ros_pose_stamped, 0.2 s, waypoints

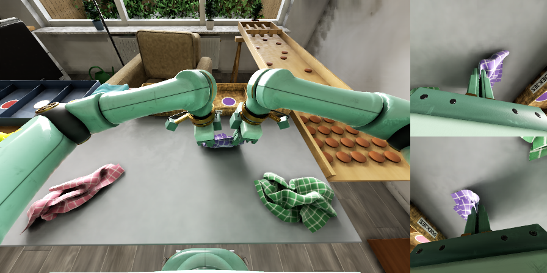R 492 -102 834, 6 18 -98, -100 1 -6, 3. L 486 -17 835, 6 -18 -98, 100 2 6, 3. Base. Head 0 52. Camera 216 0 1205, 62 0 -78, 0 -100 0
right_pose: {position: {x: 0.4920, y: -0.1019, z: 0.8344}, orientation: {x: -0.702, y: 0.706, z: 0.041, w: 0.086}}
right_gripper: {position: 0.0026}
left_pose: {position: {x: 0.4858, y: -0.0166, z: 0.8350}, orientation: {x: 0.700, y: 0.708, z: -0.042, w: 0.085}}
left_gripper: {position: 0.0027}
base: {forward: 0.0000, left: 0.0000, turn_left: 0.000}
head: {pan: -0.002, tilt: 0.901}

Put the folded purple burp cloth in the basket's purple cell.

right_pose: {position: {x: 0.5098, y: -0.1010, z: 0.8637}, orientation: {x: -0.700, y: 0.706, z: 0.019, w: 0.107}}
right_gripper: {position: 0.0000}
left_pose: {position: {x: 0.5047, y: -0.0167, z: 0.8643}, orientation: {x: 0.698, y: 0.708, z: -0.020, w: 0.107}}
left_gripper: {position: 0.0000}
base: {forward: 0.0000, left: 0.0002, turn_left: 0.000}
head: {pan: -0.003, tilt: 0.900}
